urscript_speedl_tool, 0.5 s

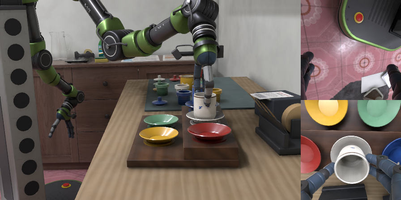R 136 213 908, 0 100 0, -4 0 100, 50, tips 0 -33 145, 12 34 147, -12 34 146. L -509 629 1858, -15 95 -26, -55 -30 -78, 126, tips 0 75 145, 12 -74 147, -12 -74 147. Base. Camera 1114, -1 23 97, 100 3 0

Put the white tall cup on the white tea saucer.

speedl(in_tool([0.000, 0.000, 0.000, 0.00, 0.00, 0.00]), a=5) # right
rq_move(106) # right
set_thumb([0.000, -0.041, 0.003]) # right
set_index([0.000, 0.037, 0.002]) # right
set_middle([0.000, 0.037, 0.002]) # right
speedl(in_tool([0.000, 0.000, 0.000, 0.00, 0.00, 0.00]), a=5) # left
rq_move(0) # left
set_thumb([0.000, 0.000, 0.000]) # left
set_index([0.000, 0.000, 0.000]) # left
set_middle([0.000, 0.000, 0.000]) # left
set_base([0.000, 0.000, 0.000])
